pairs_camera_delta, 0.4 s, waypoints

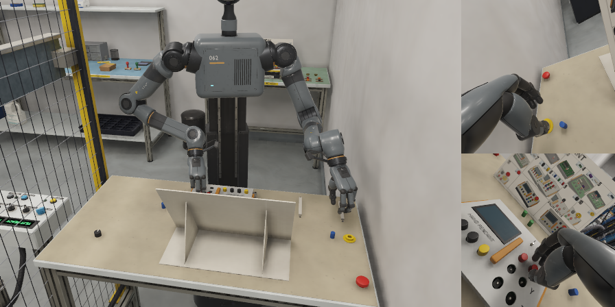R -119 147 1481, 1 89 45, 8 45 -89, 16, tips 17 30 124, 25 62 124, 6 63 124, -13 41 61. L 365 177 1245, 0 89 45, -34 -43 84, 35, tips 17 -21 123, 26 -72 125, 6 -72 125, -13 -40 66. Camera 863, 0 -89 -45

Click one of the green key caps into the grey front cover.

R: position x=+0 y=-6 z=-3 grip=+3 thumb thumb_x=+0 thumb_y=+0 thumb_z=+0 index index_x=+0 index_y=+3 index_z=+1 middle middle_x=+0 middle_y=+2 middle_z=+0 ring ring_x=+0 ring_y=+0 ring_z=+5 | L: position x=+0 y=+0 z=+0 grip=-1 thumb thumb_x=+0 thumb_y=+0 thumb_z=+0 index index_x=+0 index_y=+0 index_z=+0 middle middle_x=+0 middle_y=+1 middle_z=+0 ring ring_x=+0 ring_y=+0 ring_z=+0
